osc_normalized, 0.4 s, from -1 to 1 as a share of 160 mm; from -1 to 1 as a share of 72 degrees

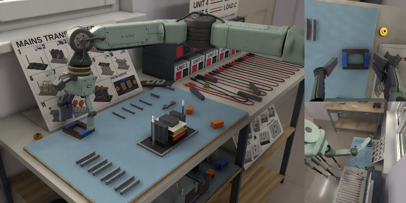R 814 351 47, 1 17 -99, 100 -2 0, 94. Base. Camera 168 894 512, 51 -74 -44, -83 -56 0

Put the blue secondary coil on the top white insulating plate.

[0.003, -0.010, -0.084, 0.000, 0.000, 0.000, -0.57, 0.000, 0.000, 0.000]
